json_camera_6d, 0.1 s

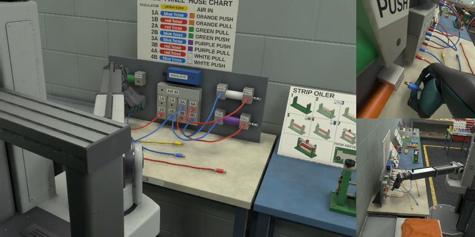R -209 -40 1759, -13 67 73, 87 43 -24, 0, tips 19 36 106, 20 59 103, 7 32 68, -8 28 62, -17 31 55. Base. Camera 719, 4 -92 -38
{"arm": {"position": [-0.209, -0.040, 1.759], "rotation": [0.474, -0.609, 0.636, 0.871, 0.430, -0.237], "gripper": 0.000, "thumb": [0.019, 0.036, 0.106], "index": [0.020, 0.059, 0.103], "middle": [0.007, 0.032, 0.068], "ring": [-0.008, 0.028, 0.062], "little": [-0.017, 0.031, 0.055]}, "base": [0.000, 0.000, 0.000]}

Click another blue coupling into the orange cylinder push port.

{"arm": {"position": [-0.210, -0.040, 1.758], "rotation": [0.473, -0.610, 0.636, 0.872, 0.429, -0.236], "gripper": 0.000, "thumb": [0.020, 0.049, 0.095], "index": [0.022, 0.047, 0.096], "middle": [0.007, 0.032, 0.069], "ring": [-0.008, 0.028, 0.061], "little": [-0.017, 0.031, 0.056]}, "base": [0.000, 0.000, 0.000]}
